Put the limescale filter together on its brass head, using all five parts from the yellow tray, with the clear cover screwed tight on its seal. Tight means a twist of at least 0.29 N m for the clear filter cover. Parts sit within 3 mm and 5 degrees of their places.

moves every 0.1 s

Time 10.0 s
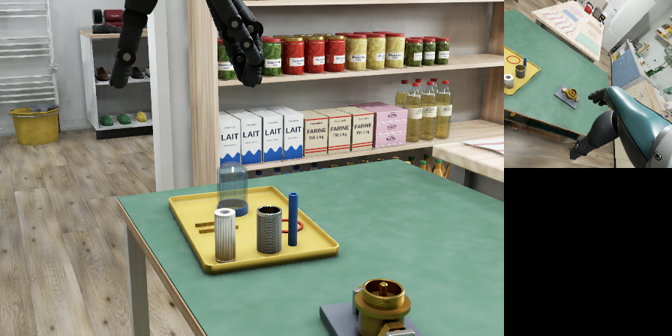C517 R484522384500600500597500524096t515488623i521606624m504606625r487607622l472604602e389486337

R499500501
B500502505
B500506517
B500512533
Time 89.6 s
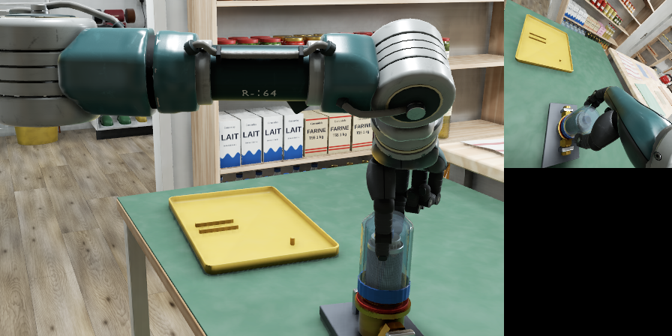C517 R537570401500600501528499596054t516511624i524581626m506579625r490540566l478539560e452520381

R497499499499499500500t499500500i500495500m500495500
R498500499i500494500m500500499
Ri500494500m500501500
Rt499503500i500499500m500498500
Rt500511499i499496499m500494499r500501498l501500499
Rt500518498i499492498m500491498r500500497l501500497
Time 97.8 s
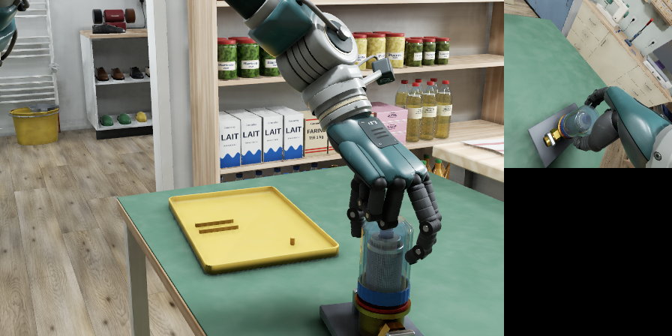C517 R537571399499600500572501431065t515506624i524585625m506586625r490541561l478540555e452472406

R498499502500452499500t500502500r500499504l500499504
R498499501500459499500r500500502l501499503
R499500500500466499500r500500502
R499500501500468499500l500500501
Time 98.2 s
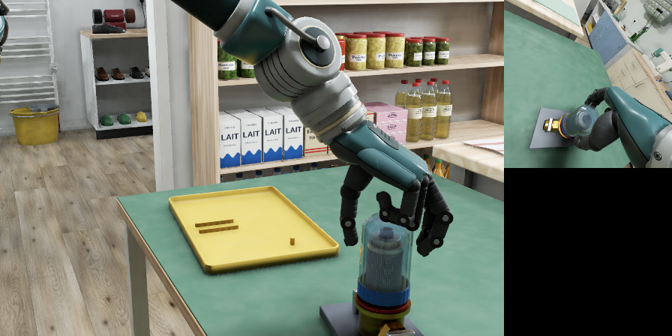C517 R537571399500600500599500485063t515507624i524586625m506586625r490540565l479539559e443479389

R498499502500468500500
R498499502500467500500r500500501
R498500502499467500500
R499500502499465500500
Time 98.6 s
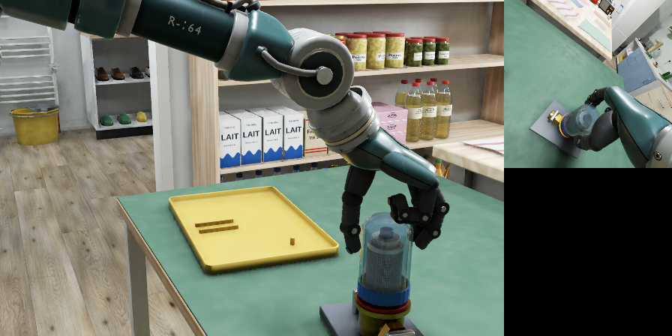C517 R537571400499600500595500532063t515507624i524586625m506586625r490540566l479539559e437498376

R499499501500461500500
R499499501500457499500t500502500i500497500m500498500
R499499501500452499500t500505500i500494500m500495500
R499499501499449500500i500494500
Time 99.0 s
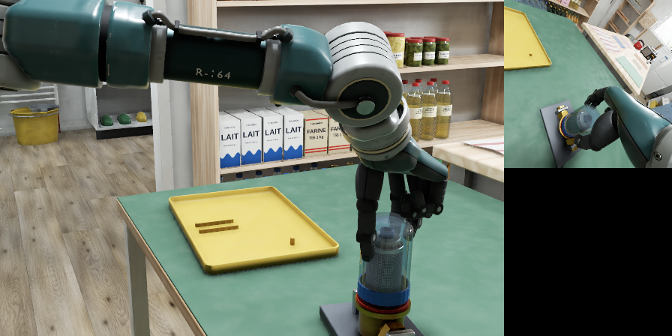C517 R537571400500600500558500582059t515509624i524583625m506584625r490540566l479539559e444513376

R499500501500464500500t500505500i500494500m500495500
R498501501500485500500t499500500i500495500m500495500
Rt498500500i500495500m500495500
Ri499500500m500495500
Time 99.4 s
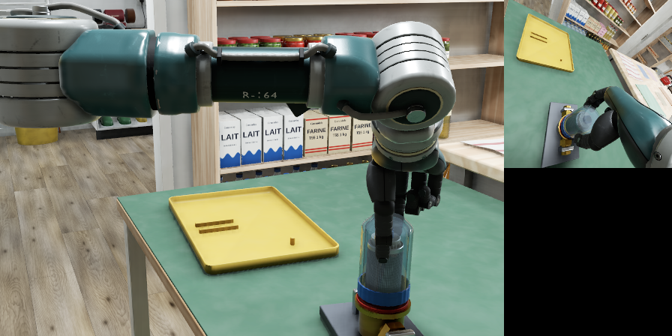C517 R537571401500600501528499596053t516510624i524578625m506578625r490540566l479539559e452520381

R498500499t499504500i500499500m500499500
Rt500512499i500496500m500497499r500500498l500500499
R499499499499509500500t501519498i500492499m500494498r500500497l501500497
R499499499499530500500t501520498i499490499m500491498
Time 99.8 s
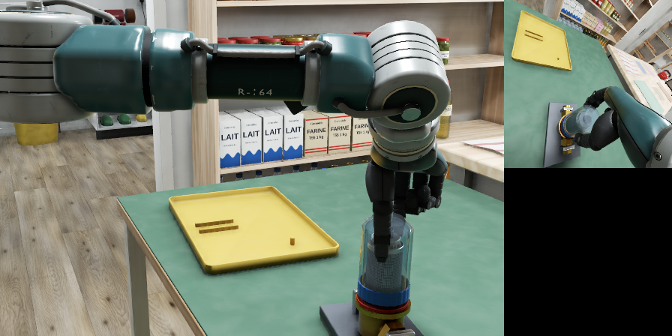C517 R537571400500600500538500592050t516511624i524577625m507577625r490540564l479539558e451519380

R498499499500545500500t501521497i498489498m499489497r500500497l501501497
R498500498501547500500r500500497
R499500498500545500500t501519497r500500497l500500498
R498500498499541499500r500500497l500500498
